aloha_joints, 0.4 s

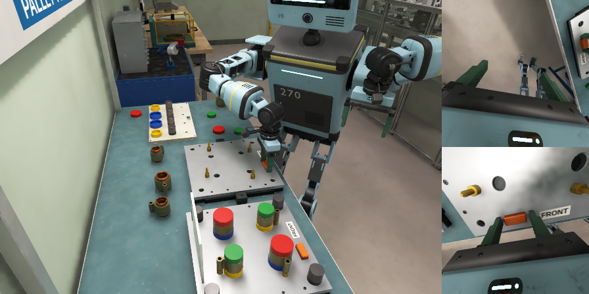R joints 114 10 -100 91 -88 81 -54, 461 18 926, 0 0 -100, -70 -71 0, 56. L joints -4 123 45 123 122 -85 51, 373 294 1127, 0 0 -100, 0 -100 0, 110. Torso joints 442. Base. Camera 1296 372 1589, -69 -46 -55, -55 83 0
[-0.068, 2.153, 0.781, 2.144, 2.128, -1.480, 0.898, 1.00, 1.998, 0.166, -1.738, 1.592, -1.543, 1.409, -0.938, 0.51, 0.442, 0.000, 0.000, 0.000]

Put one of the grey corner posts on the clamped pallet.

[-0.069, 2.155, 0.782, 2.144, 2.129, -1.479, 0.899, 1.00, 2.059, 0.258, -1.693, 1.686, -1.493, 1.462, -0.942, 0.51, 0.442, 0.000, 0.000, 0.000]
